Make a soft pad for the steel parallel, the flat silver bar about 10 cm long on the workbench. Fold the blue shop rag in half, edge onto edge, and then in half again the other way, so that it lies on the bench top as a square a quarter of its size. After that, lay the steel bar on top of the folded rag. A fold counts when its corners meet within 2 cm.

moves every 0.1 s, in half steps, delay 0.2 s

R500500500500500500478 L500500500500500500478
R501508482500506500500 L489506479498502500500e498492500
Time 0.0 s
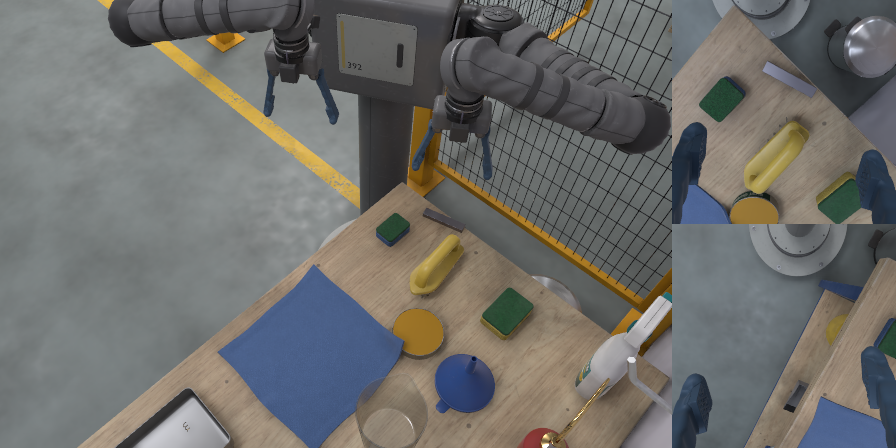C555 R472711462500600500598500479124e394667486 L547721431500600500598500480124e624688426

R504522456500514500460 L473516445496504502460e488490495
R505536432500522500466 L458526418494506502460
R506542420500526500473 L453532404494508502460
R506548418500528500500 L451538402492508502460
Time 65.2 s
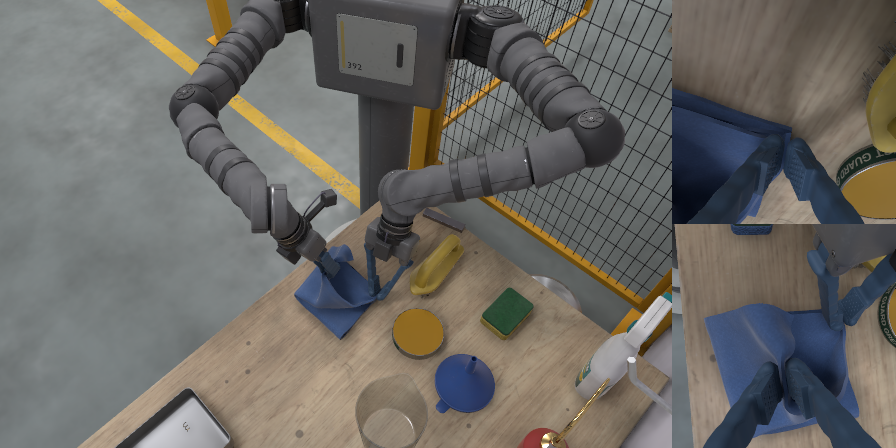C555 R486755395536593508572478434003e418703460 L510772389482593467585498447002e600685416

hold
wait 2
L502494504
L505480514
R504506496 L507468524e516488507
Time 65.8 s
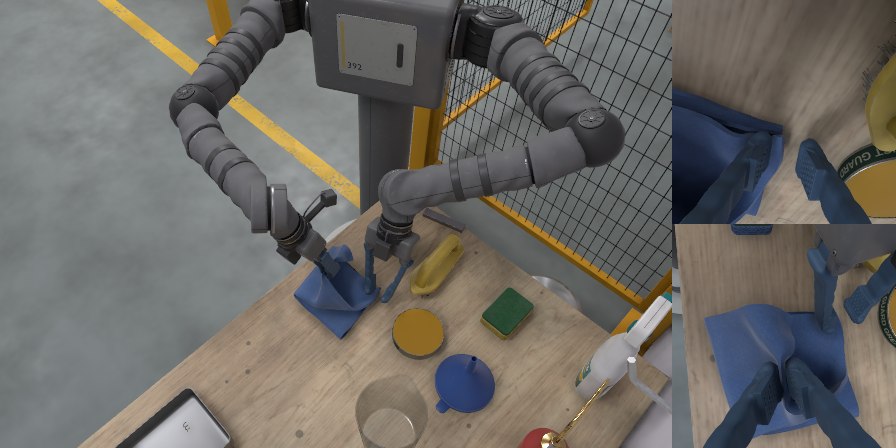C555 R486755395536593508572478434003e418703461 L510772389482593467585498447022e601684416

R511518487 L510462536498500502500
R521532477498500502500 L512462541496500504504
R527540471494500504500 L514466545494500504500
R529542471492500506500 L512470549492500506508
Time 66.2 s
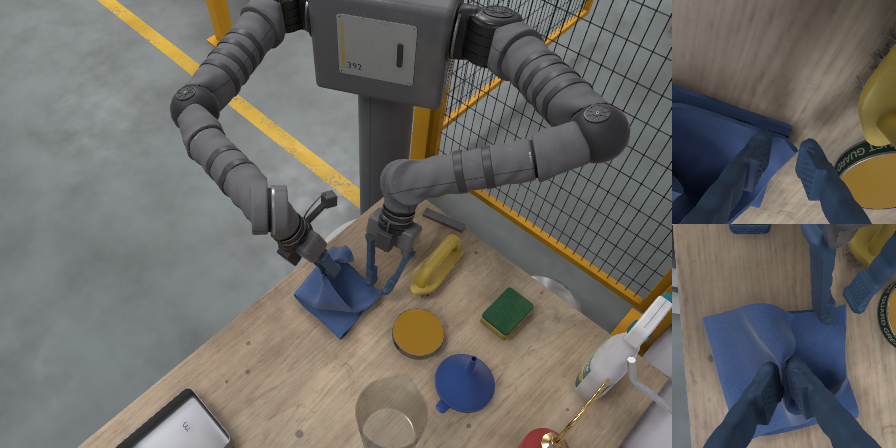C555 R487757394536593508572478434003e421704459 L511766394481592467585498447022e604682417

R529542469490500508500 L512478551490500506500
R529540471488498511500 L508484544490500506500
R527538473487498513500 L505492526
R523534477487498513500
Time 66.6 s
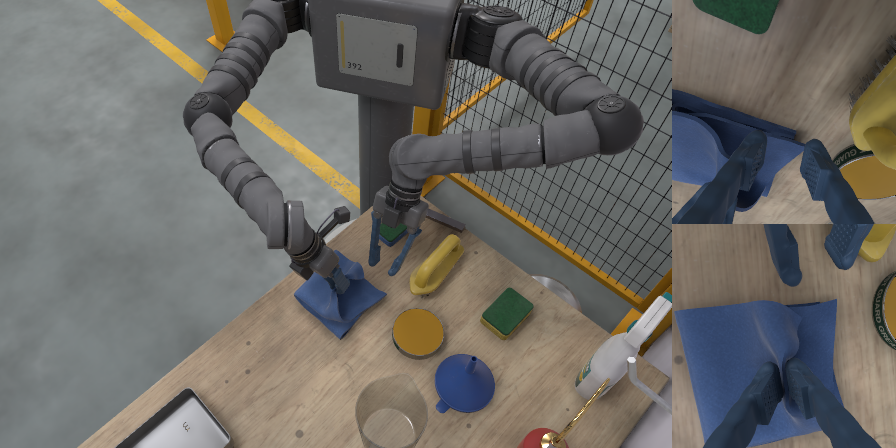C555 R492764388532595504573478435003e428706456 L513761403477590462585499447030e608680419

R519528481489500515500
R515520487490500510500
hold
hold
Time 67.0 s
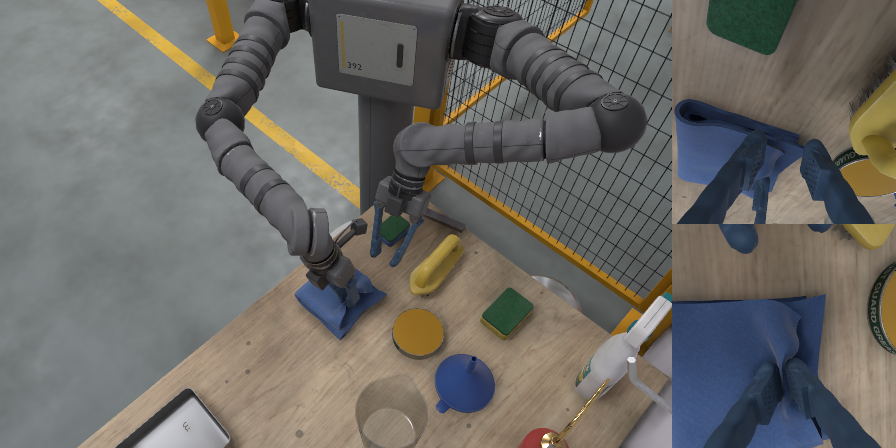C555 R496770384523597497575480437003e433707455 L514761405477589460585499447030e609680420

hold
hold
R506500496500498502518
R512500491500500502528
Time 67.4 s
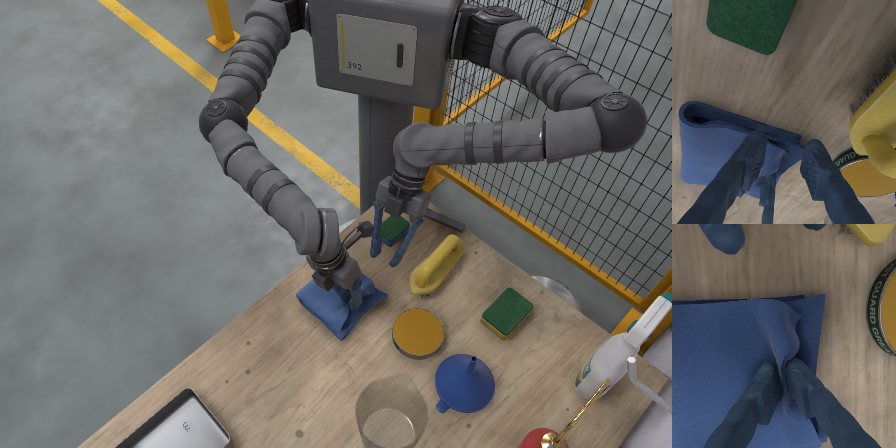C555 R496771384523597495575480437003e433707455 L514760405477589460585499447030e609680420

R516500489
R512500491500500500500
hold
R504498498
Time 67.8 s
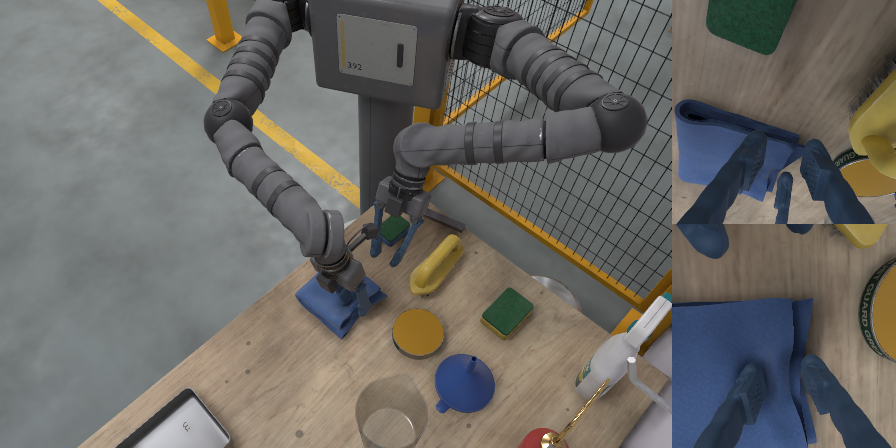C555 R498771382522597496576480437032e436707454 L514761405477589460585499447030e609680420

R502486498
R502470496500500500505
R500454496
R496446496500500500508
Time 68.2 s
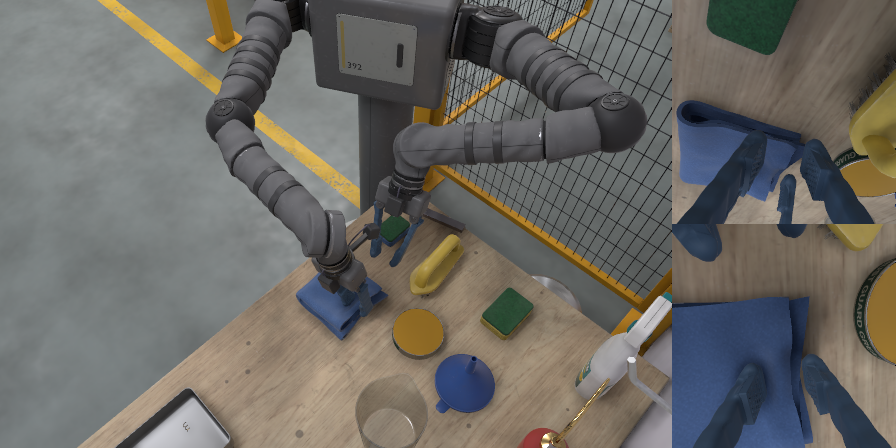C555 R499767382522597496576480438032e437705453 L514761405477589460585499447030e609680420

R488444495
R484446493
R486464495
R492482498
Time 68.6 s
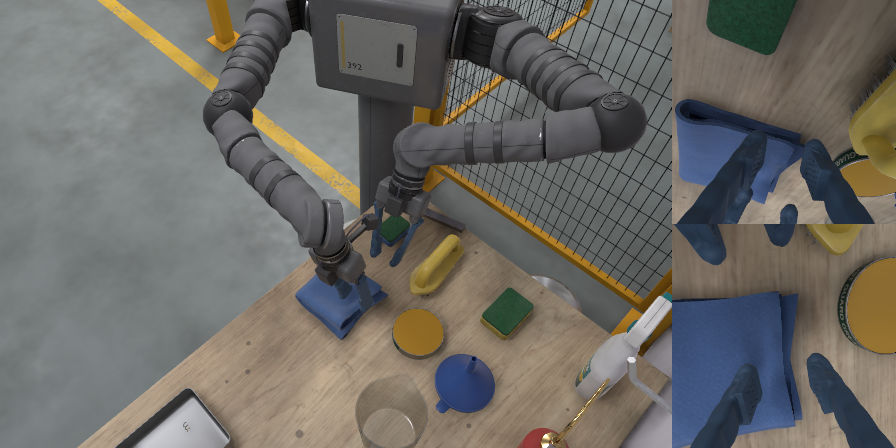C555 R497759381522597495576480438040e436699453 L514761405477589460585499447030e609680420

hold
hold
hold
L513486517504486502504
L524472537508470504508
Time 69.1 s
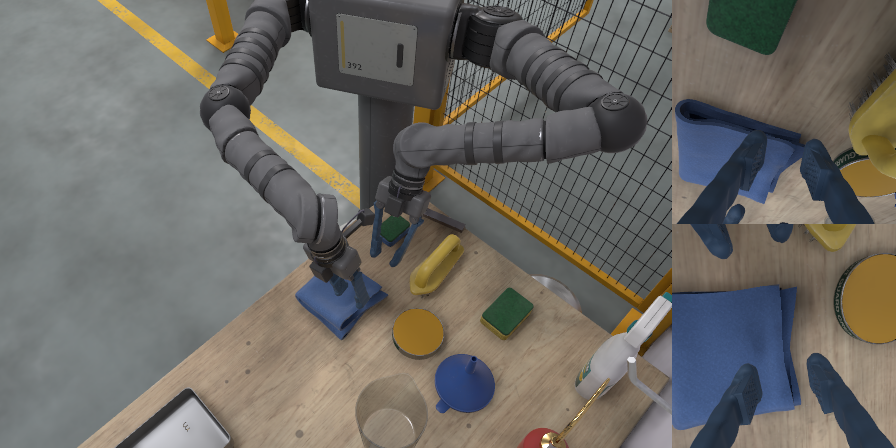C555 R496756381522597496576480438040e436697453 L514761405477589460585499447030e609680420

L532462549512460503500
R502500502500500500497 L534464548514458503511
R506502504500500502500 L534468546514458503500
R510504508498502504495 L534470544514456503513
